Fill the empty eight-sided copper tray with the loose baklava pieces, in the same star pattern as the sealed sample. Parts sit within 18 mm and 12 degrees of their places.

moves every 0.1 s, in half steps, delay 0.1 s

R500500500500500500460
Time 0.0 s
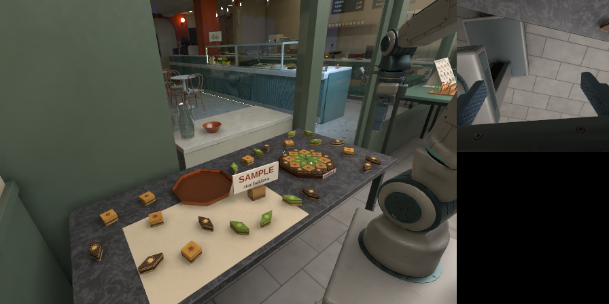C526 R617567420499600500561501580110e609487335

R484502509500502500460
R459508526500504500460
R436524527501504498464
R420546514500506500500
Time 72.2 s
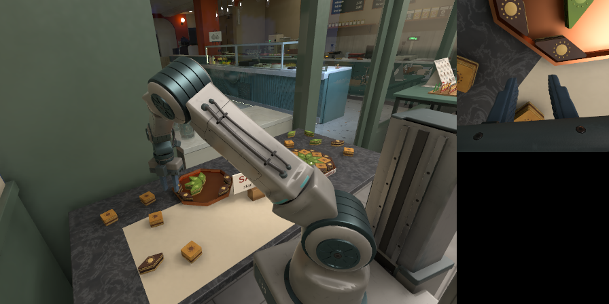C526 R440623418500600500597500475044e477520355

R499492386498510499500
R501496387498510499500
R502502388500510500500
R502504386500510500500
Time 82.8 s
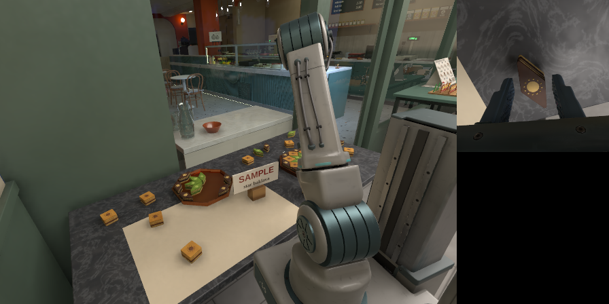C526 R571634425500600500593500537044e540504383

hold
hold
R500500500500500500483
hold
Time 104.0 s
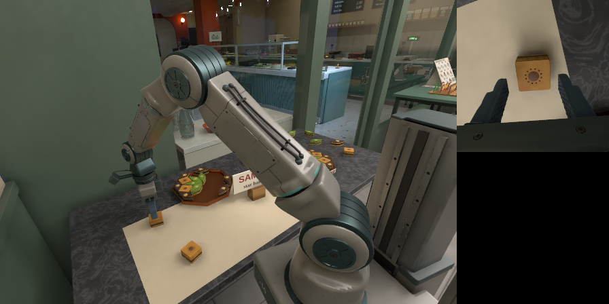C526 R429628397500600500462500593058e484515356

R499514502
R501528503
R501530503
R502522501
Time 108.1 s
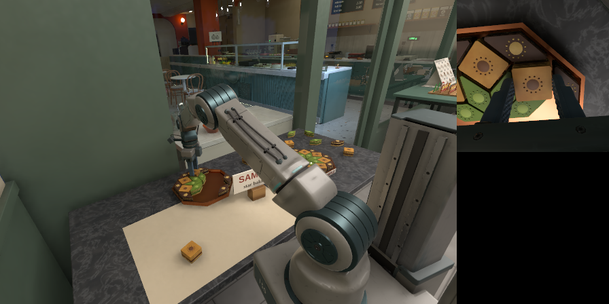C526 R454631464500600500518500598044e491538392

hold
hold
R500500500500500500514
R500500500500500500505
hold
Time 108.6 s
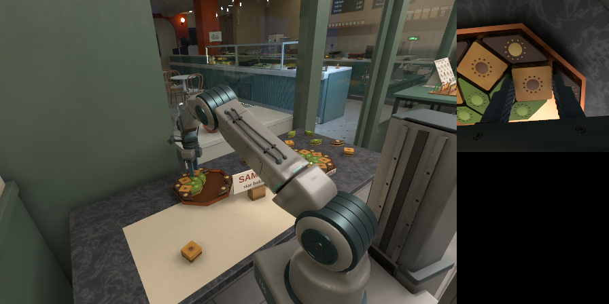C526 R453632464500600500518500598055e490539392

hold
R500496500
R500480500
R505462503
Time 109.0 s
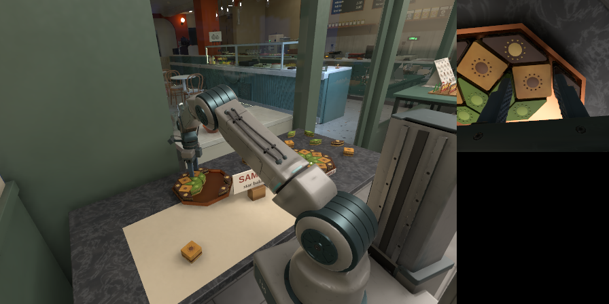C526 R453632464500600500518500598049e491539392

R534452518500510500500
R565456534501522498500
R587468546500528500500e531484514
R592480548500528500509
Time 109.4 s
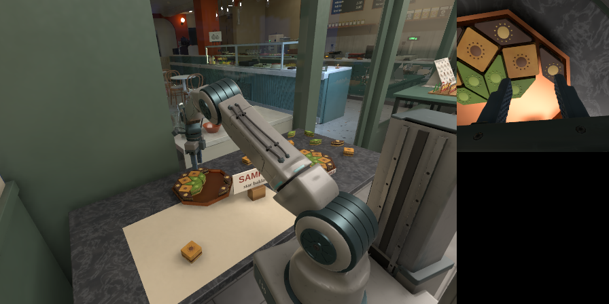C526 R460623468500600500526500597049e494535392

R596490550500528500500
R597496551500530500500
R599500552500530500500
R596504553500528500500
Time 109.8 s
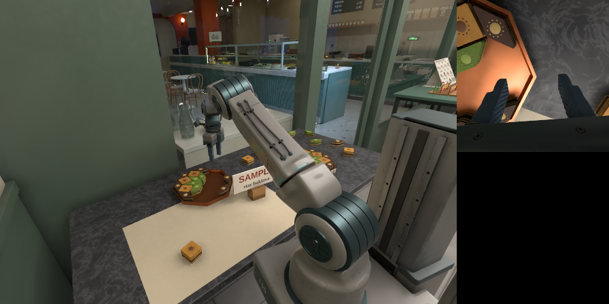C526 R481620478500600500546500589058e502534397

R597510551500528500500
R596514550500528500500
R590520548500528500500
R582526546500526500500
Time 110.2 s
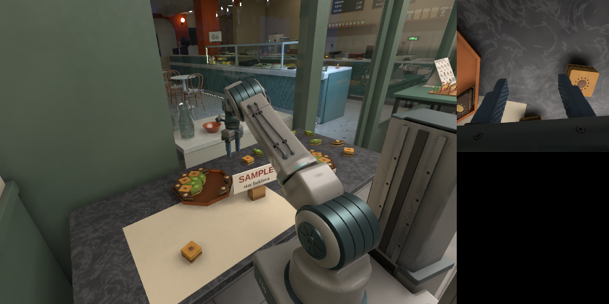C526 R501622489500600500564500577058e512539405

R565528534501522498500
R544526523501516498500
R519516510
hold
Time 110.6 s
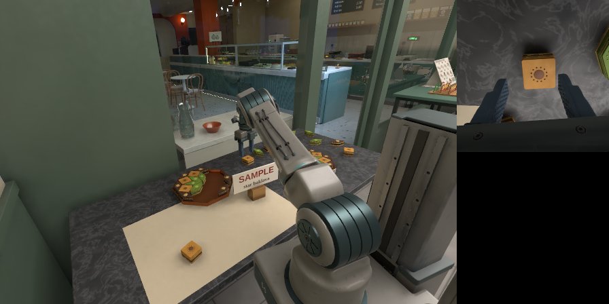C526 R516627497500600500575500566058e519547412

R500500500
hold
R500502500
R500516500500502500500
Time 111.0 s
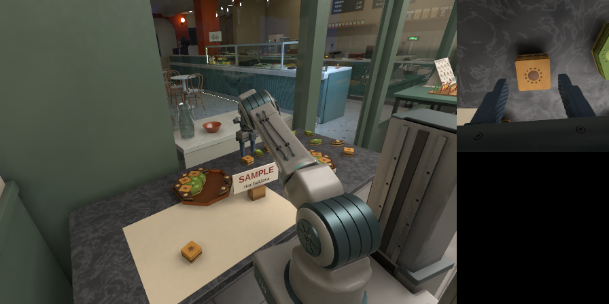C526 R516628497500600500576500565058e519548412

R500528500
R499528502
R499518502
R500510500
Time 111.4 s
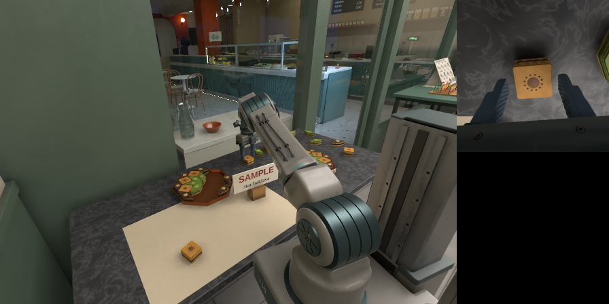C526 R516633497500600500576500565058e519550413

hold
hold
R500498500500502500483
hold
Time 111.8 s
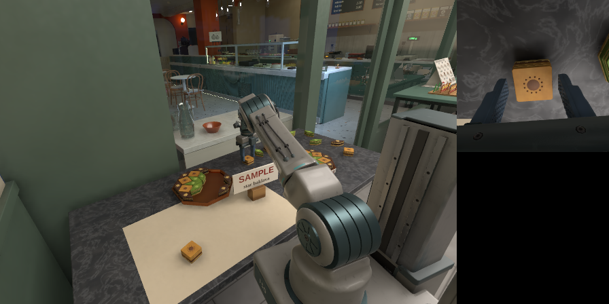C526 R516634497500600500576500565058e519551413

hold
hold
R501496498
R501480498500500500496
R495460497
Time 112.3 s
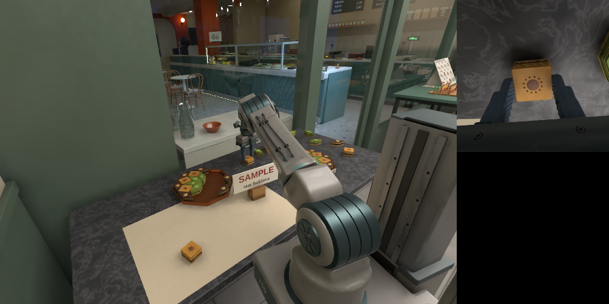C526 R516634497500600500577500564044e519550413

R471448482
R444448464500504500500
R425456449500506500500
R418466445500506500500
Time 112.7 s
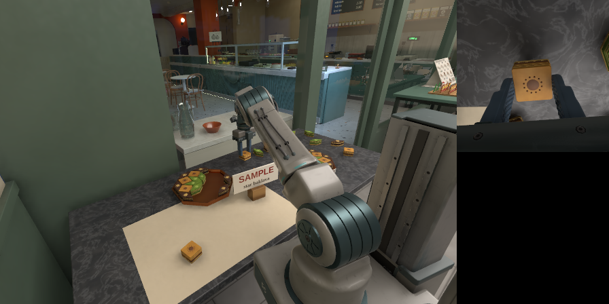C526 R513626495500600500577500564044e516543409

R414476444500504500500
R411484442498504499500e447470454
R411492442498506499500e447478454
R411500442500506500500e453482457
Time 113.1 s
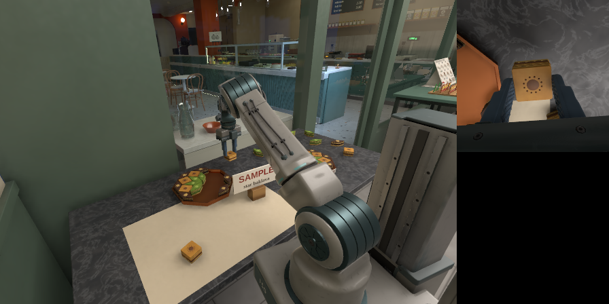C526 R492619482500600500580500560044e505534399

R416508445499506502500e457488462
R425514449499504502500
R441524462500504500500
R459526474
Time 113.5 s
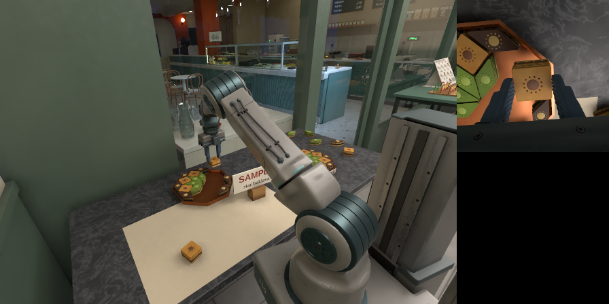C526 R476619471500600500582500557044e496531391

R481516488
R496504495
hold
hold
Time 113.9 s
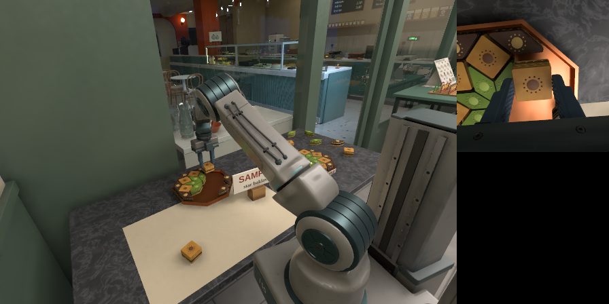C526 R469624467500600500583500556044e492532389

R499502502500502500500
R500506504
R500512504
R499518502
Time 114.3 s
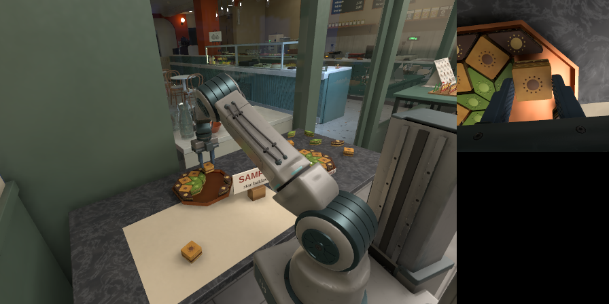C526 R469624467500600500583500555044e492532389

R500524500
R501528498
R501524498
R498518499
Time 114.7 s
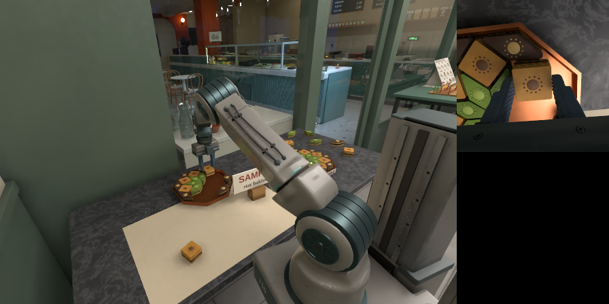C526 R469629467500600500583500555044e492535390

hold
hold
hold
R501500498500500500514
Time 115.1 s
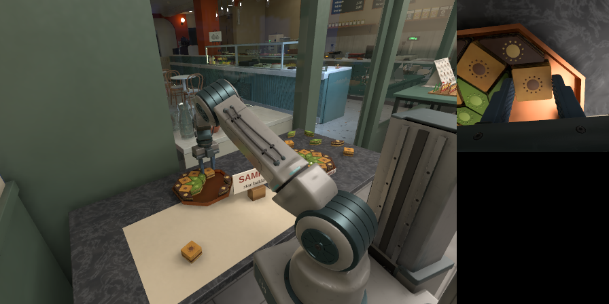C526 R469632467500600500583500555044e491536391

R500500500500500500505
R500500500
hold
R500496500
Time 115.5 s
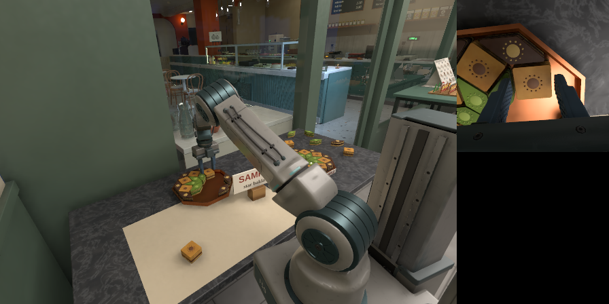C526 R469632467500600500583500555049e491536391

R500480500
R497460496
R479444475500494500500
R457440453500486500500
